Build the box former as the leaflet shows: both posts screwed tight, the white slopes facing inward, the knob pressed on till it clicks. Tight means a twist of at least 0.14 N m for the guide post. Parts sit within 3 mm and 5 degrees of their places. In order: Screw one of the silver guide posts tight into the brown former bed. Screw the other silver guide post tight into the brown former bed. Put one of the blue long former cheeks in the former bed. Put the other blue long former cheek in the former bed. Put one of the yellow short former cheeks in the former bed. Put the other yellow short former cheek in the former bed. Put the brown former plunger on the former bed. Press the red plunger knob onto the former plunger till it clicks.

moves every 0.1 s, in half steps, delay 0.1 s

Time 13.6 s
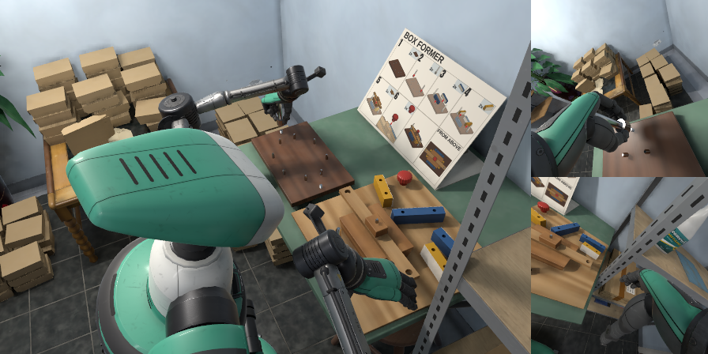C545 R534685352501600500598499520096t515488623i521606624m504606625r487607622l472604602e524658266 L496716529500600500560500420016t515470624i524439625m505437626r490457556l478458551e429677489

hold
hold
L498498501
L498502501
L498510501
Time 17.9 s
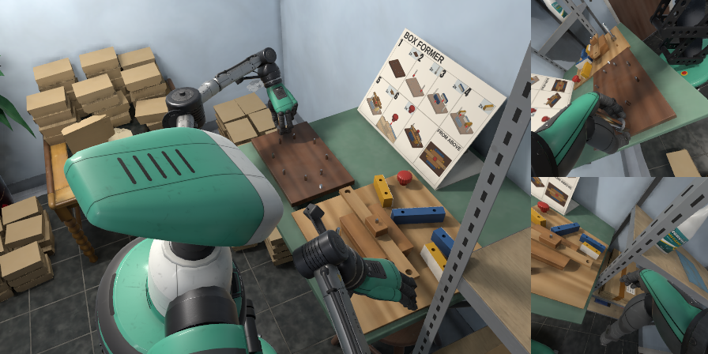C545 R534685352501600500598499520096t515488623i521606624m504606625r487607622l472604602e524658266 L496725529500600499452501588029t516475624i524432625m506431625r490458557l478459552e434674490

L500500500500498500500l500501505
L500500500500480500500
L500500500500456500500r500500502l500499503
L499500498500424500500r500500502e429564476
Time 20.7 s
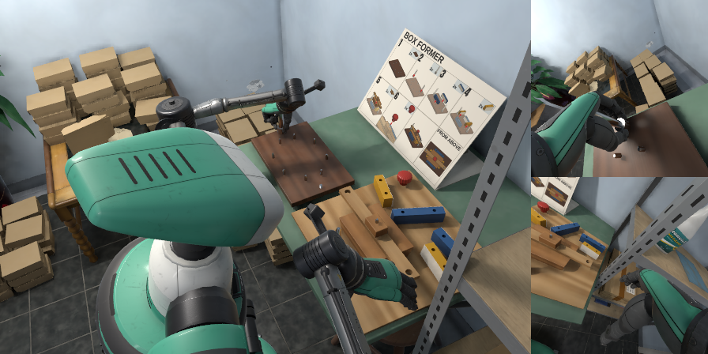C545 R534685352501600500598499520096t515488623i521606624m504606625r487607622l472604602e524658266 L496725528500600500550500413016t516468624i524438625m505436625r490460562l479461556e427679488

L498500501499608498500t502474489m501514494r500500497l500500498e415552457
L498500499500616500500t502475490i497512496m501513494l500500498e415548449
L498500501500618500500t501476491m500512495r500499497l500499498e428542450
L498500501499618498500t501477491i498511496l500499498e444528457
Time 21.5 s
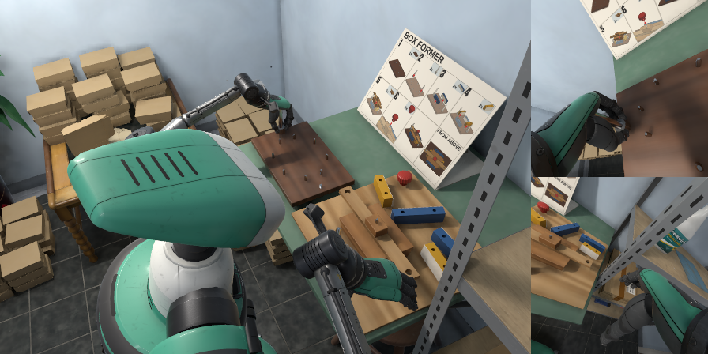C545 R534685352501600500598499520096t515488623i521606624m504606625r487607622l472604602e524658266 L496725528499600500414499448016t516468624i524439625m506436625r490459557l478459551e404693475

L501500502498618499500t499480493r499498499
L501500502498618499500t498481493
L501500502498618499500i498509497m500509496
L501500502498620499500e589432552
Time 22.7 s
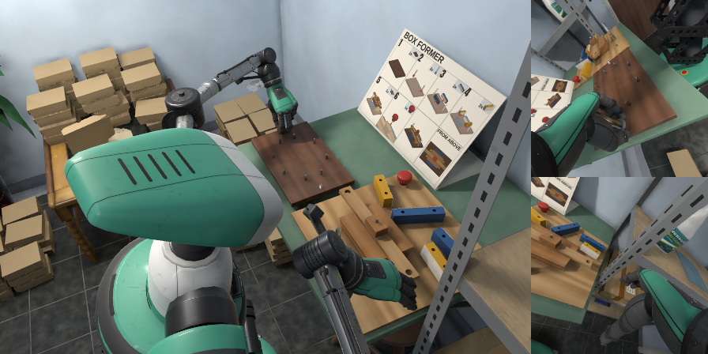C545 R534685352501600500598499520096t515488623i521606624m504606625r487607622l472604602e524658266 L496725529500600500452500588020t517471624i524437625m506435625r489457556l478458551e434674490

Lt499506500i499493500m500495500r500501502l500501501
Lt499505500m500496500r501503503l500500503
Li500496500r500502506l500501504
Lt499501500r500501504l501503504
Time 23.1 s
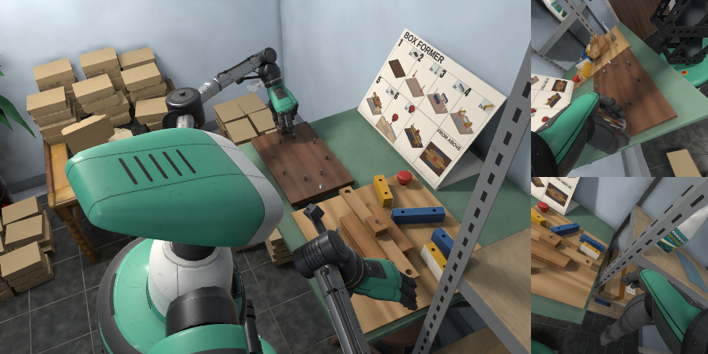C545 R534685352501600500598499520096t515488623i521606624m504606625r487607622l472604602e524658266 L496725529500600500452500588031t516476624i523430625m506430625r490459558l478459553e434674490

L500500500498494501500l501502505
L500500500498472501500r500500502
L498500501500446500500r500500502
L498500499500416500500r500500502l500500502e419570471
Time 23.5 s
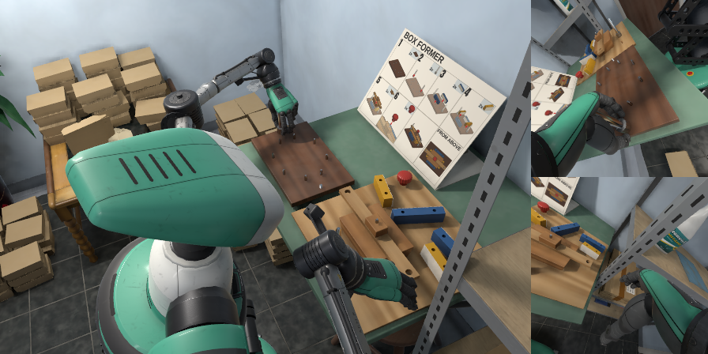C545 R534685352501600500598499520096t515488623i521606624m504606625r487607622l472604602e524658266 L496725529499600499441501581032t515477624i524430625m506430625r490460562l479461558e432675490

L499500498500394500500r500500502e408572459
L498500499501382502500r500500502e409564451
L499500498500382500500r500500502e419550448
L501498498502382499500
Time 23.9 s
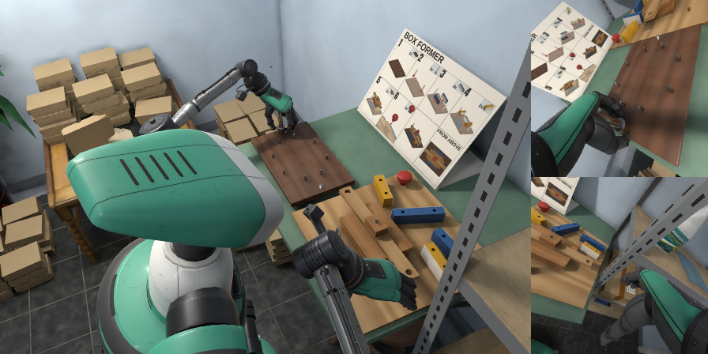C545 R534685352501600500598499520096t515488623i521606624m504606625r487607622l472604602e524659266 L496725529499600499402499522032t515477624i524430625m506430625r490460565l478461560e416689483

L499500498500382500500
L501500498500384500500
L504500499500386500500
L504502499500386500500
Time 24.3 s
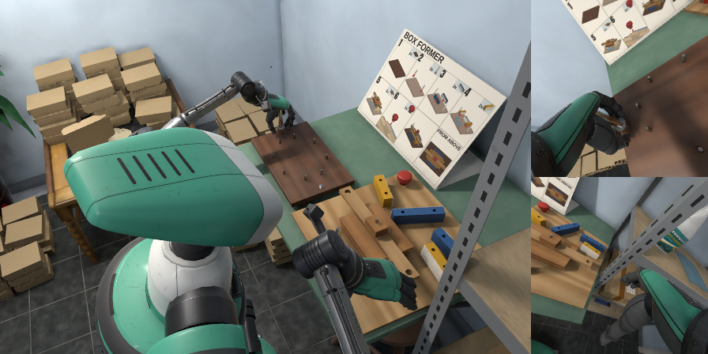C545 R534685352501600500598499520096t515488623i521606624m504606625r487607622l472604602e524658266 L496725529500600499417500444032t515477624i524430625m506430625r490460566l478461560e404693475

L504502499500384500500e526478526
L502502499501382502500e547468541
L502502499501380504500e568460551
L502500501501380504500e586452555
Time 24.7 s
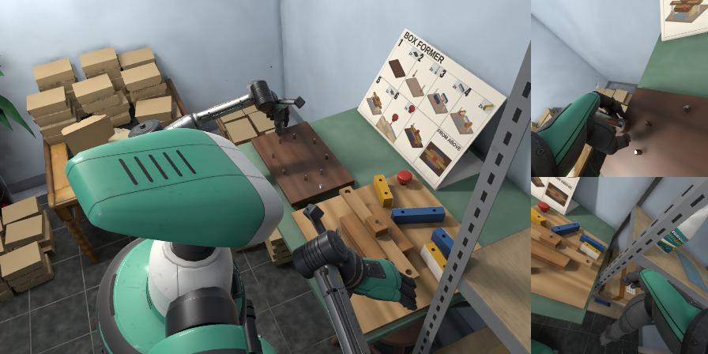C545 R534685352501600500598499520096t515488623i521606624m504606625r487607622l472604602e524658266 L496725528502600500482500402032t515477624i524430625m506430625r490460566l478461560e408690478

L501500502501386504500t500497500i500503500m500503500e593444549
L500500500499406504500t500495500i500505500m500509500
L498496501499430502500i500505500m500505500
L496502499499462502500t500496500i500505500m500505500
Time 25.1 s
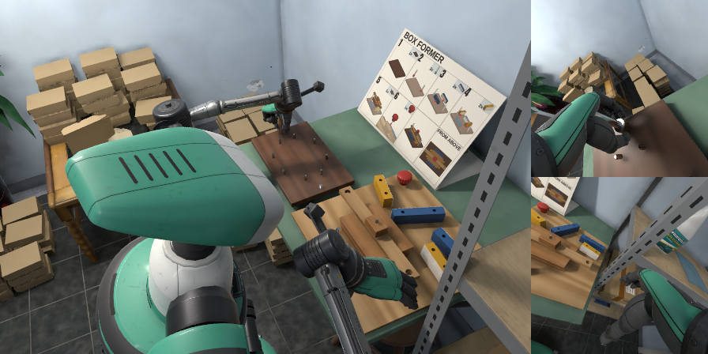C545 R534685352501600500598499520096t515488623i521606624m504606625r487607622l472604602e524658266 L497725529501600501551500414025t515473624i524433625m506434626r490460566l478461560e424680487

Lt500496500i500505500m500499500
Lt500496500i500504500
Lt500500499i500501500m500502499
Lt501489496i499507497m500508497r500500499l501500499
Lt502480493i498511496m500512495r500500497l501500497
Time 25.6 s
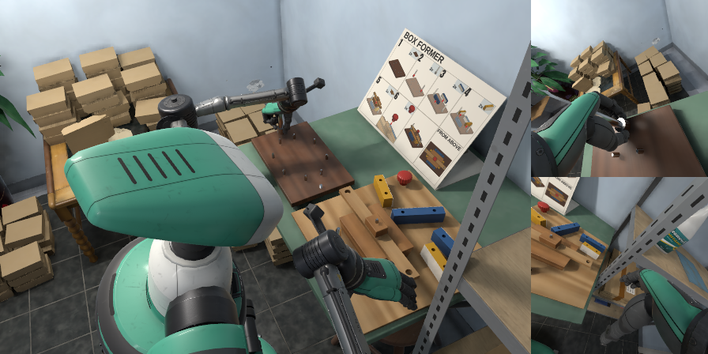C545 R534685352501600500598499520096t515488623i521606624m504606625r487607622l472604602e524658266 L496725529500600500560500420020t515471624i524437626m506434626r490460566l478461560e428678489

L500498500501504502500m500511496
L500498500500524500500t502480493r500500497l501500497
L499498498500550500500t502480493i498510497m499511496r500500497l501500497
L499498498499582498500t502479493e432544471
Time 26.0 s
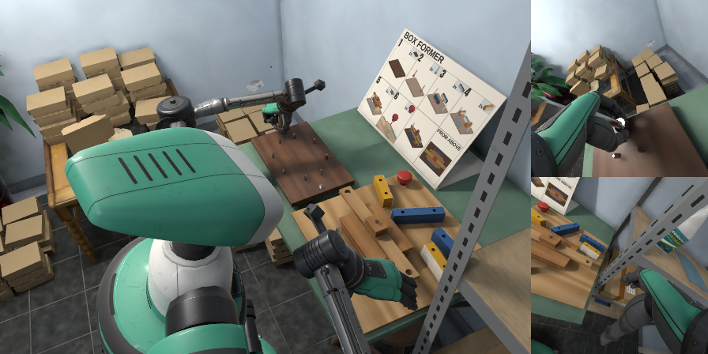C545 R534685352501600500598499520096t515488623i521606624m504606625r487607622l472604602e524658266 L496725529500600500552500414017t516469624i524438625m506436625r490460562l479461556e427679488

L499500498499606498500i498511496r500500497l500500498e416550459
L499500498500616500500t501476491i498513495m500513495r500499497l500500498e414548451
L498500499500618500500t501474489i498514495m500514494l500500498e425544448
L498498499499618498500t501473489r500499498l500499498e441532454
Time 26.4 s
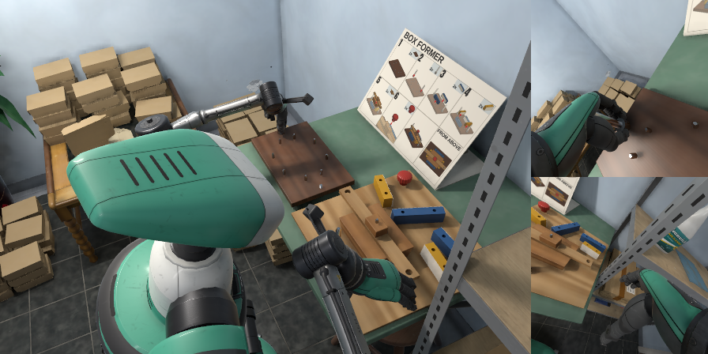C545 R534685352501600500598499520096t515488623i521606624m504606625r487607622l472604602e524659266 L496725528499600500483499401016t516468624i523438625m506436625r490459559l479461553e412688481

L498500499499618496500r500499498e459520466
L498500501499616498500t501474489
L501498502499614498500t501476490m500513494r500499499l500499499
L501500502499616498500
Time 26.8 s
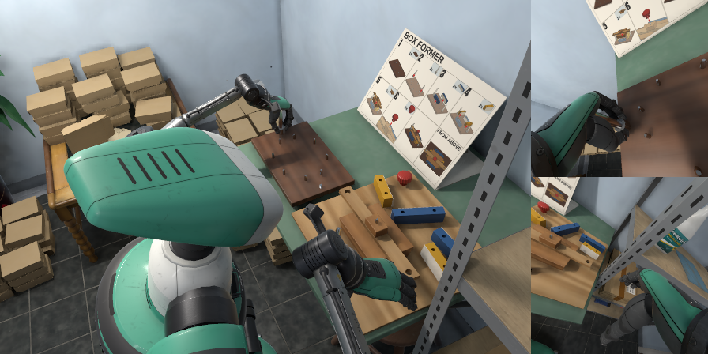C545 R534685352501600500598499520096t515488623i521606624m504606625r487607622l472604602e524658266 L496725528499600500417499445016t516468624i524439625m506437625r490458557l479460552e404692475

L501498502497618497500t500477491i498512496m500512495r499499499l500499499
L501498502498618499500
L501498502498620499500l500499500
L502498499498620499500t499477492m499511496
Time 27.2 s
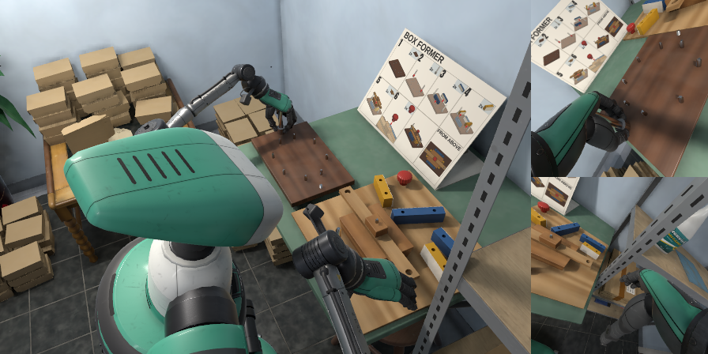C545 R534685352501600500598499520096t515488623i521606624m504606625r487607622l472604602e524658266 L496725529499600500402499522016t517468624i524439625m507437625r490457556l478459551e412691480

L502498501498616499500
L502498501498596501500
L501496502500570500500t499483494i499508497m500508497
L502498501500538500500t500494498i499503499m500503499
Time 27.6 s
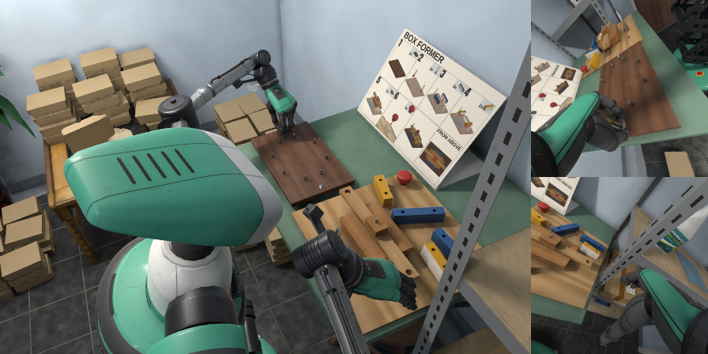C545 R534685352501600500598499520096t515488623i521606624m504606625r487607622l472604602e524658266 L496725528500600499442500581016t516469624i524439625m506437625r489457556l478458551e429678489

L502500501498516501500t500501500i500499500m500499500
Lt499501500
L500500500501500502500t499502500i500499500m500498500
Lt499502500i500498500m500498500
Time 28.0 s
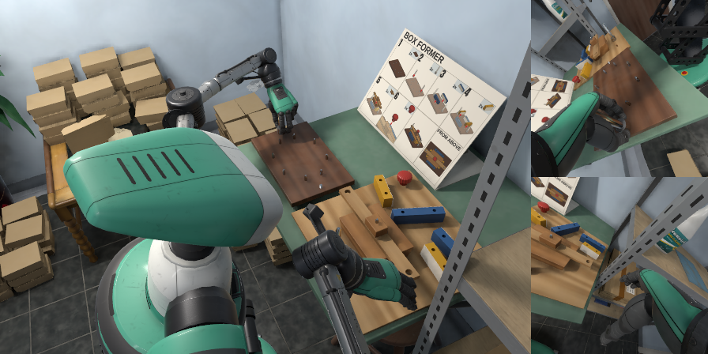C545 R534685352501600500598499520096t515488623i521606624m504606625r487607622l472604602e524658266 L496725529500600499452501588020t518471624i524437625m506436625r489457556l478458551e435673490

Lt499505500i500494500m500494500r500501501l500501501
Lt498506500i499493500m500495500r501503503l500500503
Lt498504500r500502506l500501504
Li500498500r500501504l501502506
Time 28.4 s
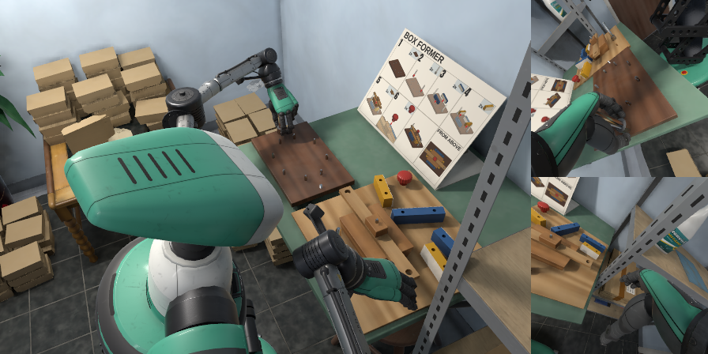C545 R534685352501600500598499520096t515488623i521606624m504606625r487607622l472604602e524658266 L496725529500600500452500588031t516476624i524431625m506430625r490460558l478459553e434674490

L500498500498496501500r500500503
L500498500498478501500r500500502l501500502
L500500500500452500500r500500502l500500502e451540489
L498502499500420500500r500500502
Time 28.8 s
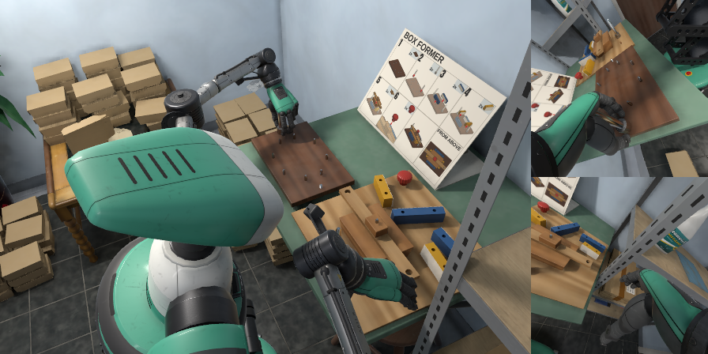C545 R534685352501600500598499520096t515488623i521606624m504606625r487607622l472604602e524658266 L497725529499600499443501583033t515477624i524430625m506430625r490460563l478460558e433675490

L496500499501396502500t500499500r500500502
L500498500502384499500r500500502
L500500500502382499500r500500502l501500501e417550448
L501500498499382498500e426530452
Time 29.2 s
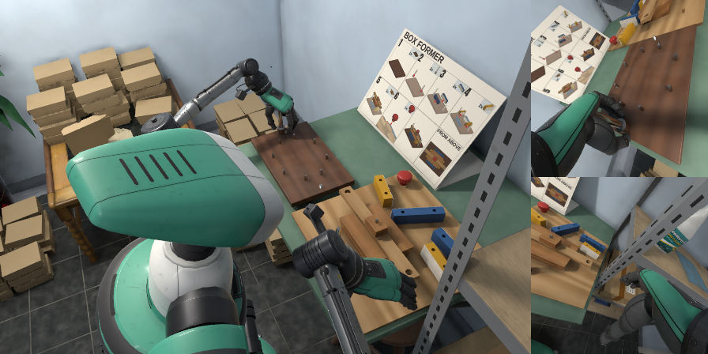C545 R534685352501600500598499520096t515488623i521606624m504606625r487607622l472604602e524658266 L496725529499600500403499525032t515477624i524430625m506430625r490460565l478460559e417688483

L501498498499382498500
L501502498500384500500e463518471
L504498499500386500500e487518485
L503500497500386500500
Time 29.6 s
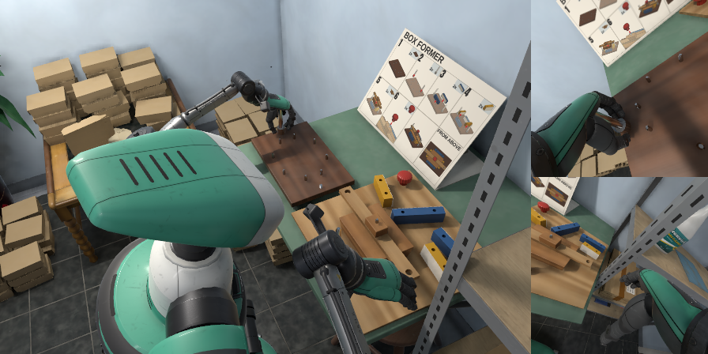C545 R534685352501600500598499520096t515488623i521606624m504606625r487607622l472604602e524658266 L496725529500600499415500448032t515477624i524430625m506430625r490460566l479461560e405693475

L502498499500384500500
L502502499501382502500
L502502499501380502500e564458551
L502502501501380504500e578440557
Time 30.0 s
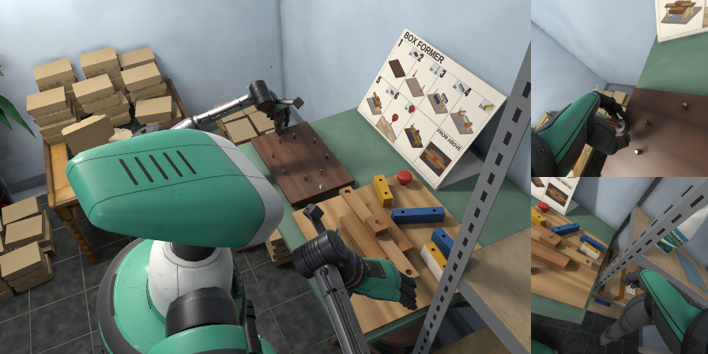C545 R534685352501600500598499520096t515488623i521606624m504606625r487607622l472604602e524658266 L496725528502600500479500402032t515477624i524430625m506430625r490460566l479461560e409693478

L501500502499384504500t500499500i500502500m500502500e590432554
L501498502499402504500t500493500i500508500m500505500
L498498501499424504500t500491500i500505500
L498498499501456504500t500496500i500505500m500505500
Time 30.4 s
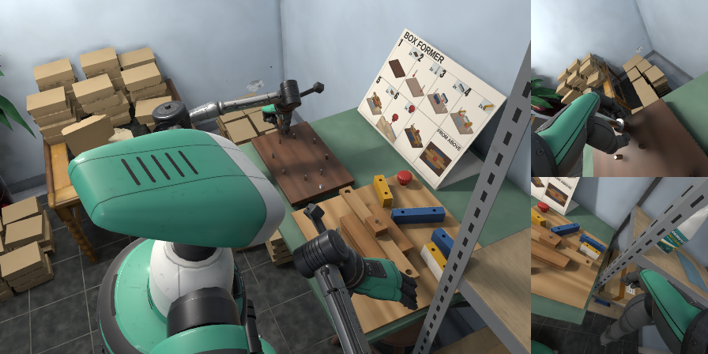C545 R534685352501600500598499520096t515488623i521606624m504606625r487607622l472604602e524658266 L497725529501600501549500413025t515473624i524434625m506433625r490460566l479461560e424682487

L498498499501482502500t500497500i500504500m500503500
Lt500497499i499503500m500503499l500500499
Lt501485495i498507497m500508496r500499498l500500498
Lt503474490i498512495m500513494r500500497l500500497
